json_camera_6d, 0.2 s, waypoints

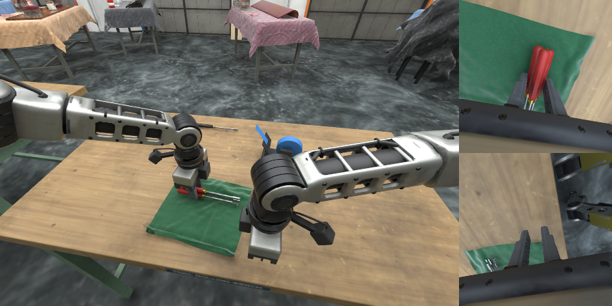R 63 192 403, 0 73 68, -20 66 -72, 20. L -96 108 557, 0 74 67, 25 -65 72, 27. Base. Camera 1326, 0 -73 -68
{"right": {"position": [0.063, 0.192, 0.403], "rotation": [0.979, 0.141, -0.149, -0.205, 0.664, -0.719], "gripper": 0.020}, "left": {"position": [-0.096, 0.108, 0.557], "rotation": [-0.968, -0.170, 0.184, 0.250, -0.652, 0.716], "gripper": 0.027}, "base": [0.000, 0.000, 0.000]}

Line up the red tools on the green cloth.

{"right": {"position": [0.063, 0.192, 0.403], "rotation": [0.979, 0.140, -0.150, -0.205, 0.663, -0.720], "gripper": 0.020}, "left": {"position": [-0.096, 0.109, 0.560], "rotation": [-0.968, -0.170, 0.183, 0.250, -0.652, 0.716], "gripper": 0.010}, "base": [0.000, 0.000, 0.000]}
